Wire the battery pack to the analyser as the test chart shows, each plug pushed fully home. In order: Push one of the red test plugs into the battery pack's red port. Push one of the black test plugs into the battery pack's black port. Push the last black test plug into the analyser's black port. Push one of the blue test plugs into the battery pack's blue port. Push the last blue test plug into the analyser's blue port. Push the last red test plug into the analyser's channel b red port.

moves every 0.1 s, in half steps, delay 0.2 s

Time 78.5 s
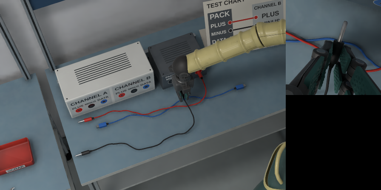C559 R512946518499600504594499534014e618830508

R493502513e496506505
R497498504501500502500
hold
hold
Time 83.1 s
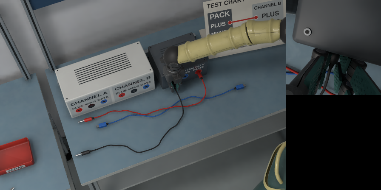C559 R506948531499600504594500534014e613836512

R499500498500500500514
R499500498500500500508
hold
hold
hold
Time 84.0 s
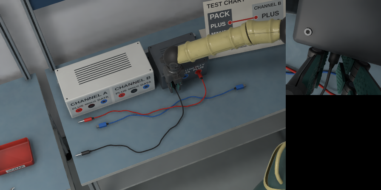C559 R506948531499600504594500534022e613836512

R507482492
R513464479501500502517
R524442461503496501500e539466480
R524432444502488499500
R492446431499474498500
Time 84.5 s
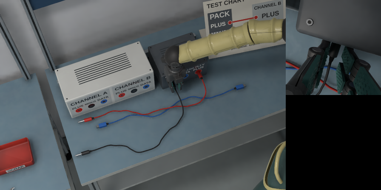C559 R508943528498600505594500534026e618831509

R451468424499462498500e471494489
R417492429499458498500e436510496
R402502438499458498500e416520496
R396504441500456500500e409524496
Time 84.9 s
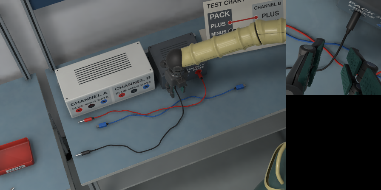C559 R503932513497600505584500554039e613829506

R395504439498456501500e409528493
R394504440498458501500e407530490
R395506442499458503500e407534485
R395506442501458502500e411536483
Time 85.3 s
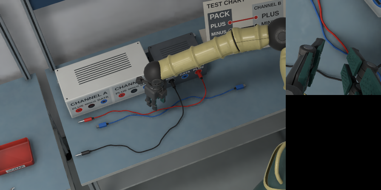C559 R481933499497600503562499579039e592834504

R396504441501456502500e409540480
R396504441499458503500e410540474
R395502439499458503500e409542468
R394502437501456502500e408546462
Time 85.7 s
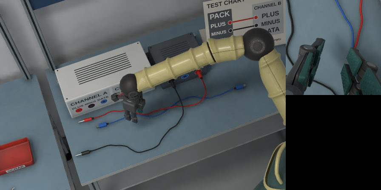C559 R457934486496600502533500594039e572843499

R394504437501456502500e408550457
R395508439501458502500e408554453
R397514443501460502500e409558447
R404528446501464502500
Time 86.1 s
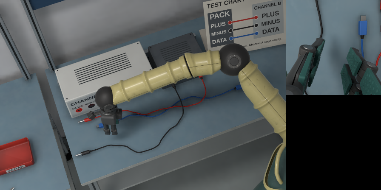C559 R434935472496600500500500600039e551854489

R417536454501470502500
R444530469499478503500
R468520483499488503500
R488510495
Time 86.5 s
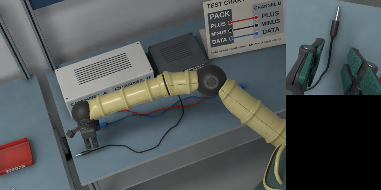C559 R415941461496600499475500597039e534867478

R497504499501498502500
hold
hold
hold
